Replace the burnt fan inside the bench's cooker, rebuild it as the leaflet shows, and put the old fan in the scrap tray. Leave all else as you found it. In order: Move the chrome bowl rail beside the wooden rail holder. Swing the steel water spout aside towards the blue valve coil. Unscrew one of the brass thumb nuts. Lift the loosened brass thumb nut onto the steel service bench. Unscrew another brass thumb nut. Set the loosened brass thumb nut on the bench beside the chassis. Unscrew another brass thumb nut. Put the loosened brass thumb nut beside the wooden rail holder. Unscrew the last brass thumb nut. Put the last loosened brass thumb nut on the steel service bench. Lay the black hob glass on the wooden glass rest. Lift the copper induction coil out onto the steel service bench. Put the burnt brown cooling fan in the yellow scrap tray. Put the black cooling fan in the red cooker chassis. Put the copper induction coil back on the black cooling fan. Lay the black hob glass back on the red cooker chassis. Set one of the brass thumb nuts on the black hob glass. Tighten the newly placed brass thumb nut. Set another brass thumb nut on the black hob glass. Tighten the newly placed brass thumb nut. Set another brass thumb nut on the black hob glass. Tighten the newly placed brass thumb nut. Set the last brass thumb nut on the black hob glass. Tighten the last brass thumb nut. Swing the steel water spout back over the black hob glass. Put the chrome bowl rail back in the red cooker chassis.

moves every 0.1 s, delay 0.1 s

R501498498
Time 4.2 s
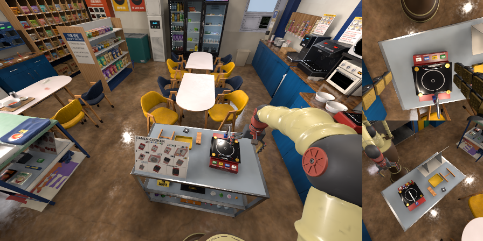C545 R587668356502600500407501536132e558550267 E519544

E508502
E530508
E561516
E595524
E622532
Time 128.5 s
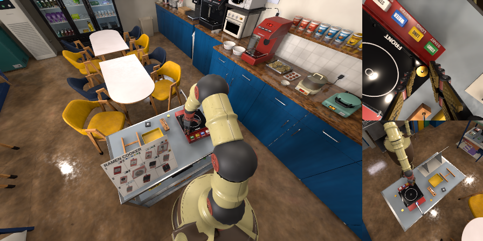C554 R509731391500600501443501418033e521576332 E481553

R501498500500554500482
R501499499500534500500
hold
hold
R500498499500500500500
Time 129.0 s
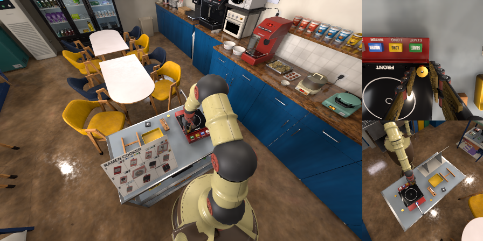C554 R509732391501600501410502457028e520576332 E481553

R500498499
hold
hold
hold
hold
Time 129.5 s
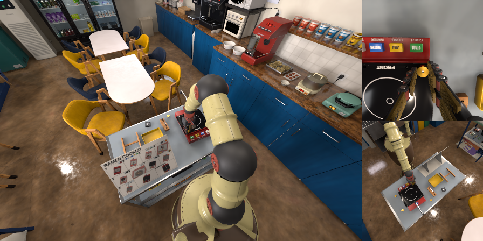C554 R509732391501600501410502457024e520576332 E481553

R499498499500496500500
R499498498500476500500
R499498498500454500500
R499497498500443500500
R499497497500441500500
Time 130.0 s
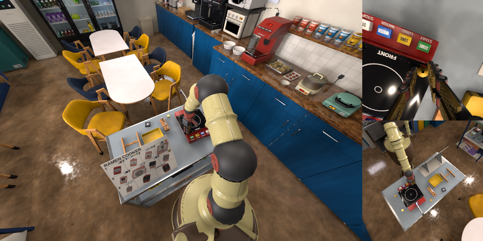C554 R509732391501600502447502415024e520576332 E481553

R499497497500442500500
R499497497500442500500
R499497497500441500500
R499497497500441500500
R500497497500441500500
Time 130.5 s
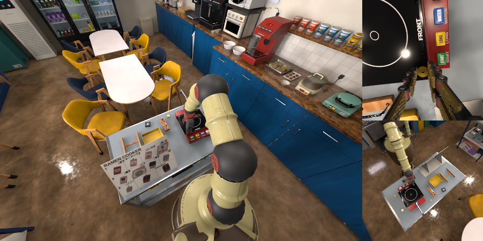C554 R510731392499600501550502414024e520576331 E481553

R500497497500441500500
R500498497499442500500
R500499497499446500500
R500496497500466500500
R500493497500488500500
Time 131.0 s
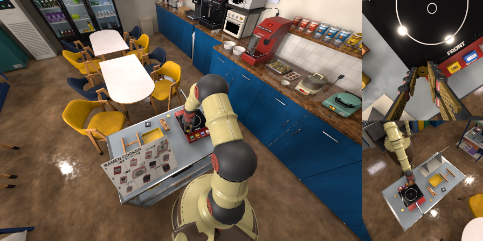C554 R509731393499600500599501490024e521575331 E481553

R500493498
hold
hold
R499493496500502500500
R496488495500507500500
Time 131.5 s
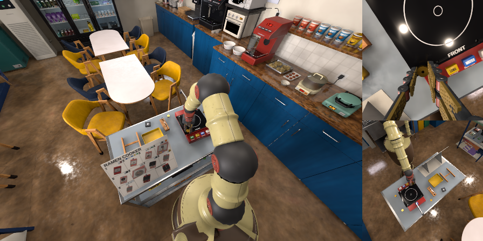C554 R509729392499600500600501490024e521574330 E481553

R488490492499518500500
R479497491500530500500
R473503487500540500500
R470505485500547501500
R472507486500550501500
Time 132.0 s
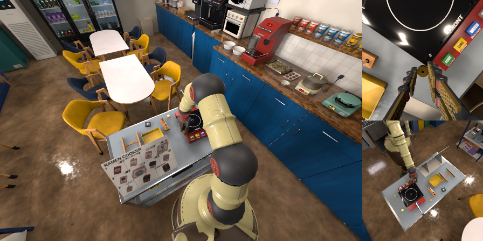C554 R498728387499600501576501435024e514573328 E481553

R477511487500551500500
R485518491500551501500
R492525495500549501500
R498529498500541501500
R502530499500530500500
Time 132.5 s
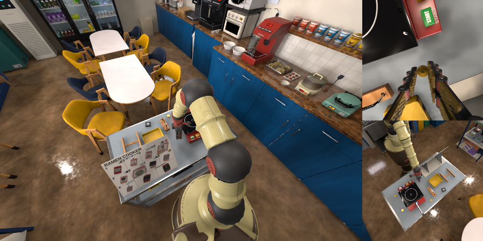C554 R490740382500600501497501400024e508581332 E481553

R503526498500517500500
R502520498501507501500
R502512498
R501506499501501500520
R500502500
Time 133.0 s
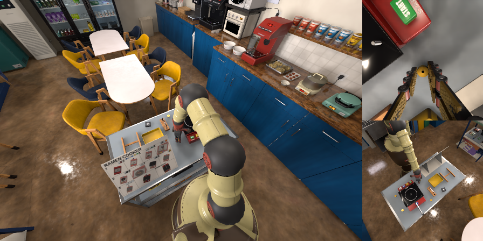C554 R490750382500600502480502402024e507588336 E481553

hold
R501499499
hold
hold
hold
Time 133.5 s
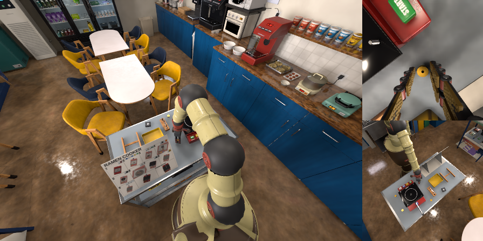C554 R490751381500600502480502402044e506588336 E481553

hold
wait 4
R503499500
hold
hold
hold
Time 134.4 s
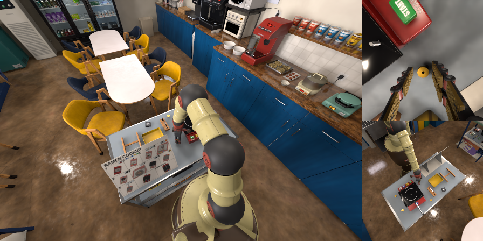C554 R491751382500600502480502402044e507589336 E481553

R500490501501496498500
R499483502502490494472
R498484506503480487500
R497491510504471480500
R495494515503465474500
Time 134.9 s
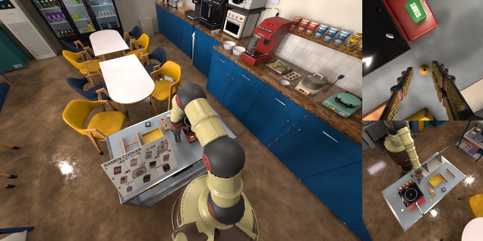C554 R490746384513599506503506400044e499587333 E481553

R495493516500462470500
R496492516497462468500
R496492515494464467500
R496492515490467466500
R496492515487469464500
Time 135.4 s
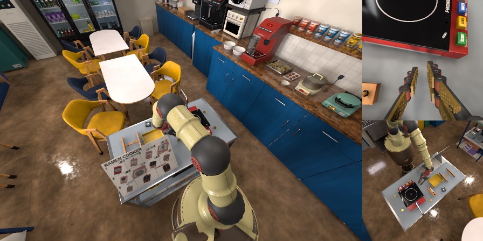C554 R488742393554581524563479425016e480601331 E481553

R496493514484472463500
R497493513482475462500
R496492513479478461500
R495492513478482460500
R496492513478486462500
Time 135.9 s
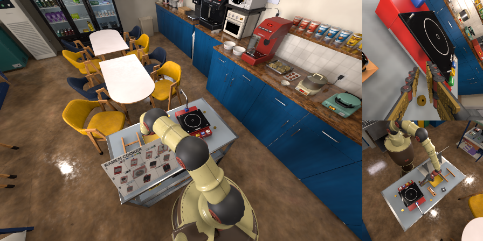C554 R484739402584541535551418475016e465627333 E481553

R500493511480490467500
R510495510487495478500
R520498510494498488500
R523499510498499495500e511515506
R520500508e512510505
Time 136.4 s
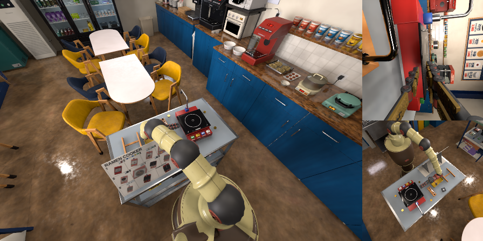C554 R488737408591513538513401503016e466642336 E481553

R513494504
R506487501
R502482500
R504481501
R512487503
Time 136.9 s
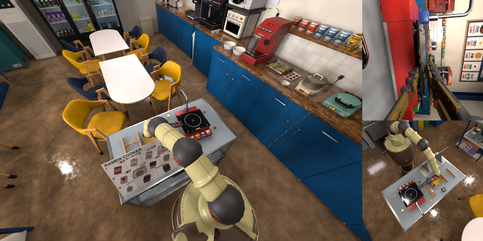C554 R492733410591513539513401503017e468636337 E481553

R519494507500500500483
R522499508
R520500507
R516499505
R510499502
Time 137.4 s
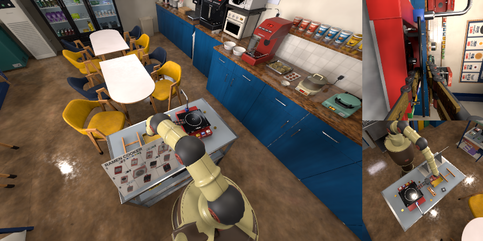C554 R501731414591513539513401503011e473635341 E481553

hold
hold
hold
hold
R502497499501500497500
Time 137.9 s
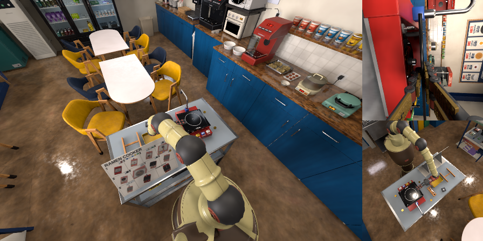C554 R501731414591513539513401503006e473634340 E481553

R502497499503500495500
R501496499503500493500
R501494500504500491500
R501493500504500491500
R501491499504500492500
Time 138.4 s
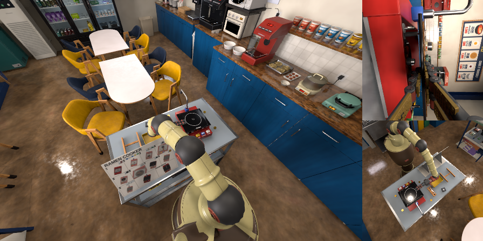C554 R500731413592505539505400500006e472640340 E481553

R500481500
R499471499
R496454497
R494445496
R492441496
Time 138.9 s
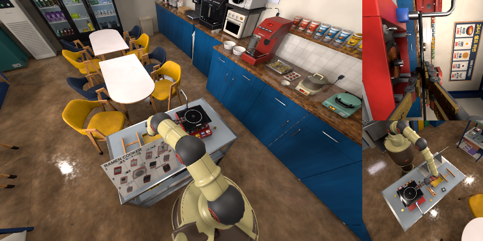C554 R499717413592501540502400499006e472626338 E481553

R491442496
R488442496501499497500
R484444495501497497500
R473452493502494498500
R461462492502491498500
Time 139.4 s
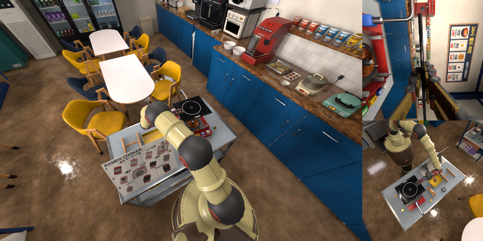C554 R491688411590501543502400499006e471602329 E481553

R452473492501487498500
R449482492502485498500
R449485491502485498500
R450484491502486498500
R450483491502485498500
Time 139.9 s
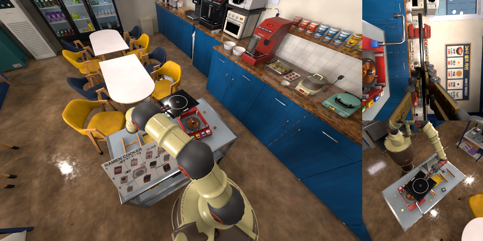C554 R464677406576501565502400499006e463594316 E481553

R449484491502485498500
R449483490502485499500
R451482489502486499500
R461484491502488499500
R472488494502492499500
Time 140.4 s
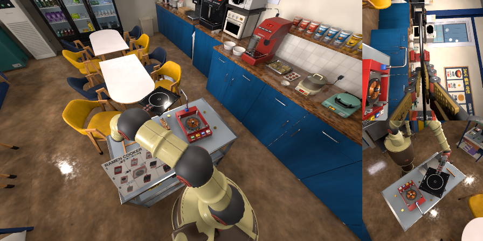C554 R436670401554501584502400500006e458589305 E481553

R487493498502496499500
hold
R502497500
R502496499503500499500
R502496499504500498500 B500501500
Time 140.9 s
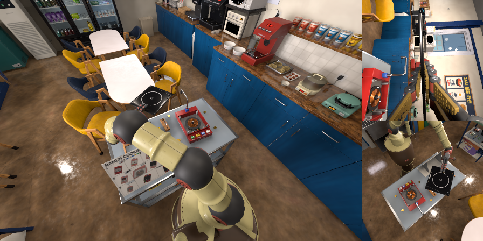C554 R430668400549501587503400500006e457589303 E481553

B500506504
R501497499 B499516510
B499526516
B498535521
B498543526
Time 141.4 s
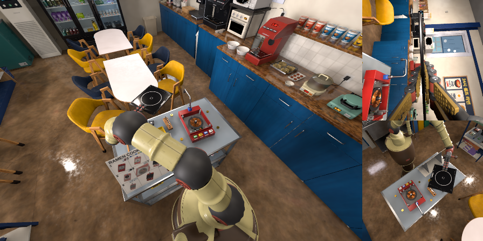C554 R429668399549500587502400499006e452590301 E481553

B498547528
B497547528
R506496500503500499500 B497545527
B498540525
B498532520
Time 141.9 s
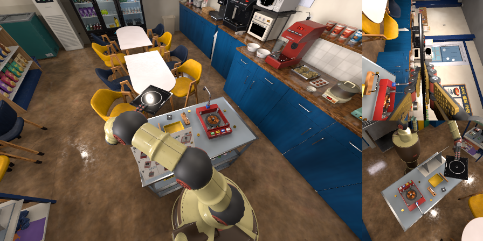C553 R431668400549499587501400498006e456589303 E481553

B499522514
R504497501 B499511507
hold
hold
hold
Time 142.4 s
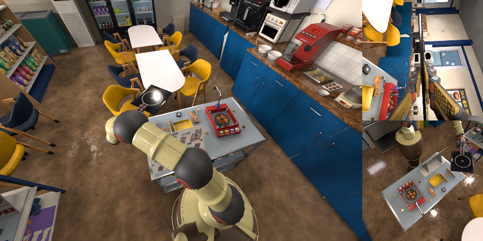C553 R432668401549499587502400498006e459589305 E481553

hold
R499511498
R501525499
R503540501
R502546501
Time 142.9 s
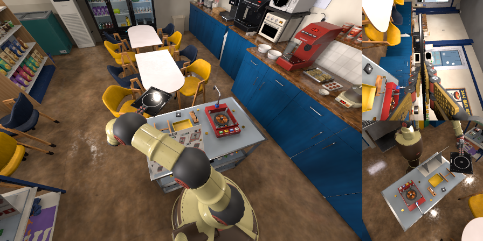C553 R430676401550499587501400498006e454598307 E481553

R501551501
R499551501
R499552500
R500553498
R500553497
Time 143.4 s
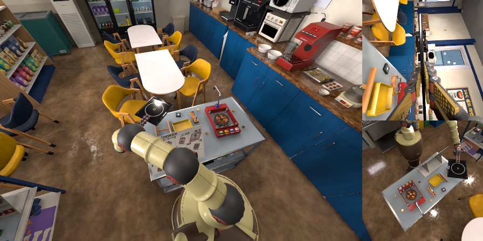C554 R430706401550498587501400497006e447624310 E481553

R500552497
R500547497501499499500
R501540497500499500500
R501530498499499501500
R500524499497499502500
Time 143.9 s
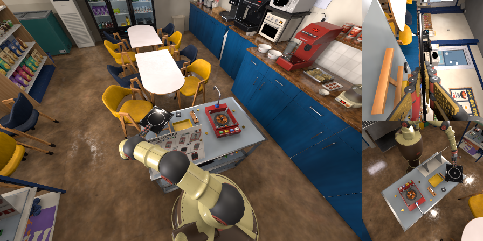C554 R429733400550501587502400500006e445645310 E481553

R500521500496499503500
R500519500496500503500
R501513500498500501500
R502508500498500501540
R502501500500500500540
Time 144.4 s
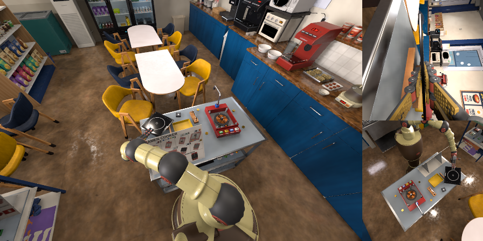C554 R429745400549512586508401509006e445648311 E481553

R502499500501499500540
R503498501502499499540
R502497501503500499540
R502497500503500499540
R501497499503500499540
